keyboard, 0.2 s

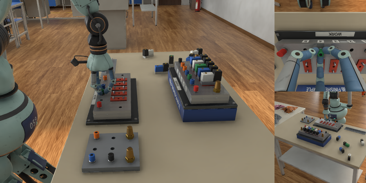R -141 410 847, 0 100 0, 47 0 88, 10, tips 0 -12 146, 12 7 146, -11 6 145. Base. Camera 1294, -1 44 90, 100 2 0

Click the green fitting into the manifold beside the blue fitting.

> r2 x10 thumb 0 4 -1 index -4 -2 -2 middle 4 -3 -2
